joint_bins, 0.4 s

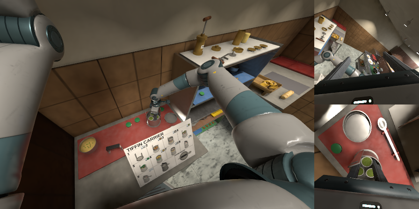R joints 85 21 -126 84 -91 52 2, 626 -145 80, 0 0 -100, -89 45 0, 41. L joints 104 -5 -7 96 101 -93 70, 342 -87 990, -23 -94 -24, -63 -5 77, 128. Torso joints 934. Head -15 48. Camera 134 -21 807, 64 -17 -75, -26 -97 0

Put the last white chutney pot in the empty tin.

128 128 128 128 128 128 128 112 128 128 128 128 128 128 128 255 128 128 128
